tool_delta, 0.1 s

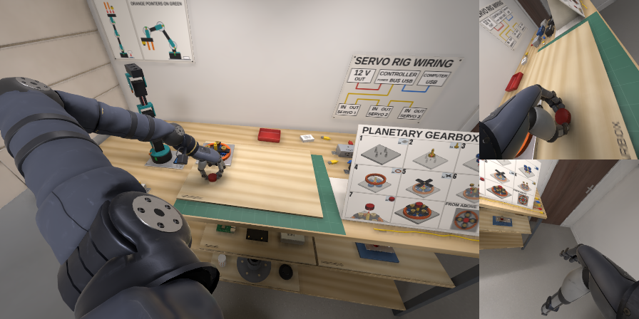R 534 277 -218, 0 100 0, 79 0 62, 96, tips 15 -12 123, 21 106 124, 4 106 125, -13 107 122, -28 104 102. L -105 519 524, 0 100 0, -96 0 -28, 28, tips 15 -25 124, 24 -67 126, 6 -67 125, -10 -40 65, -21 -39 59. Base. Head 52 40. Camera 546, 0 64 77, 100 0 0

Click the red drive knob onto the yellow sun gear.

L500500500500500500484t501484496i499510497m500507497r500500497l501500498 B500500500
